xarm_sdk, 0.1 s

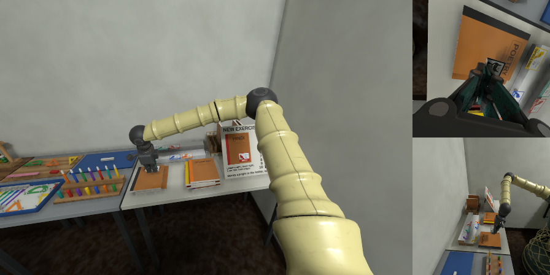R 781 -85 108, 23 -8 -97, 91 -34 25, 0. Base. Head -29 28. Camera 130 -44 607, 77 -43 -47, -48 -88 0
arm.set_servo_cartesian([781.5, -85.1, 108.0, 165.7, -0.6, 69.5])
arm.set_gripper_position(2)
base.move(0.0, 0.0, 0.0)
head.move(-29.0, 28.1)

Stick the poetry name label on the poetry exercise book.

arm.set_servo_cartesian([778.1, -79.4, 88.5, 162.3, 0.1, 70.5])
arm.set_gripper_position(0)
